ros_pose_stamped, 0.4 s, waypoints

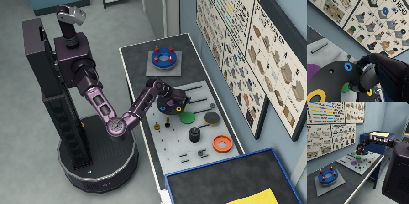R 482 -318 140, 14 -1 -99, 97 -18 14, 44, tips 12 11 104, 20 67 105, 5 67 105, -9 36 47, -18 35 42. Base. Camera 129 -1400 1577, 12 61 -78, 96 -28 -7
pose: {position: {x: 0.4822, y: -0.3176, z: 0.1403}, orientation: {x: 0.766, y: 0.639, z: 0.050, w: 0.049}}
gripper: {position: 0.0436}
thumb: {thumb_x: 0.0125, thumb_y: 0.0109, thumb_z: 0.1043}
index: {index_x: 0.0205, index_y: 0.0672, index_z: 0.1053}
middle: {middle_x: 0.0052, middle_y: 0.0670, middle_z: 0.1053}
ring: {ring_x: -0.0089, ring_y: 0.0357, ring_z: 0.0470}
little: {little_x: -0.0183, little_y: 0.0348, little_z: 0.0424}
base: {forward: 0.0000, left: 0.0000, turn_left: 0.000}

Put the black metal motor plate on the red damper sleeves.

pose: {position: {x: 0.5227, y: -0.1616, z: 0.1425}, orientation: {x: 0.646, y: 0.761, z: 0.055, w: 0.039}}
gripper: {position: 0.0290}
thumb: {thumb_x: 0.0154, thumb_y: 0.0409, thumb_z: 0.0963}
index: {index_x: 0.0187, index_y: 0.0503, index_z: 0.1023}
middle: {middle_x: 0.0052, middle_y: 0.0513, middle_z: 0.1010}
ring: {ring_x: -0.0086, ring_y: 0.0355, ring_z: 0.0469}
little: {little_x: -0.0180, little_y: 0.0348, little_z: 0.0424}
base: {forward: -0.0002, left: -0.0001, turn_left: 0.000}
